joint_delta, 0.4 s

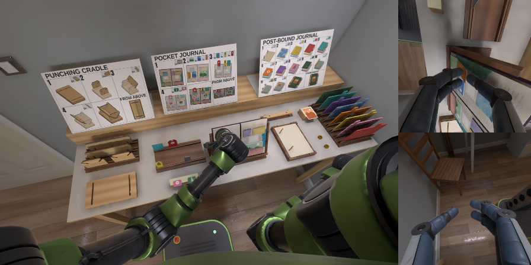R joints 66 -5 115 128 80 5, 59 -604 998, -71 -1 -71, 3 100 -4, 21, tips 0 -20 145, 12 18 147, -12 18 146. L joints -57 15 94 -40 -79 -122, 447 -180 969, 16 -5 -99, 99 6 16, 6, tips 0 12 145, 12 -11 146, -12 -11 146. Torso joints 712. Base. Camera 100 -15 1704, 52 -9 -85, -18 -98 0

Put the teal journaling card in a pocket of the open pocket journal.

Rt500500500i500500500m500500500 L492502529499473486501t500501500i500499500m500500500 B500500500
